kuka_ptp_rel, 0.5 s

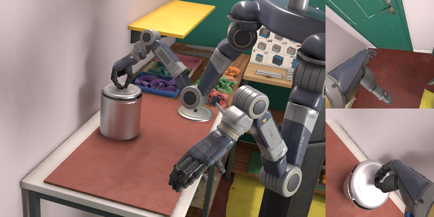R joints 27 32 25 94 3 -93 -33, 440 -506 227, -7 -2 -100, 94 -33 -5, 11, tips 15 34 125, 24 59 126, 7 59 125, -10 43 56, -22 42 51. L joints 34 27 -17 118 12 -107 2, 456 301 301, 0 0 -100, -98 -19 0, 96, tips 15 29 113, 21 -123 113, 4 -123 114, -13 -124 111, -29 -119 91. Torso joints 729. Base. Camera 896 1106 910, -34 -84 -42, -94 33 9

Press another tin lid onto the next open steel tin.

R: PTP_REL {A1 -0.33, A2 -0.90, A3 -0.32, A4 -0.50, A5 -0.58, A6 1.38, A7 0.12}
R: GRIP(0.0)
